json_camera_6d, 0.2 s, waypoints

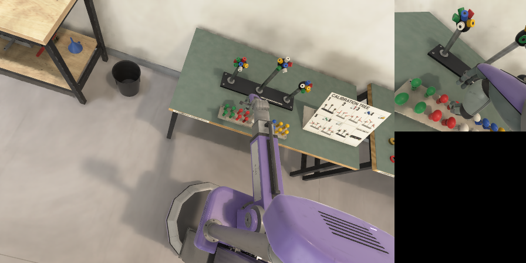R 295 -158 1311, -20 33 92, 31 -87 38, 40, tips 16 18 122, 24 74 123, 6 73 123, -8 31 77, -19 32 70. Base. Camera 1960, 20 -33 -92
{"arm": {"position": [0.295, -0.158, 1.311], "rotation": [-0.928, -0.366, -0.071, 0.313, -0.868, 0.385], "gripper": 0.040, "thumb": [0.016, 0.018, 0.122], "index": [0.024, 0.074, 0.123], "middle": [0.006, 0.073, 0.123], "ring": [-0.008, 0.031, 0.077], "little": [-0.019, 0.032, 0.070]}, "base": [0.000, 0.000, 0.000]}

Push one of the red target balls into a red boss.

{"arm": {"position": [0.293, -0.153, 1.310], "rotation": [-0.931, -0.358, -0.074, 0.305, -0.871, 0.385], "gripper": 0.036, "thumb": [0.015, 0.019, 0.122], "index": [0.024, 0.073, 0.123], "middle": [0.006, 0.072, 0.123], "ring": [-0.009, 0.031, 0.077], "little": [-0.017, 0.032, 0.070]}, "base": [0.000, 0.000, 0.000]}
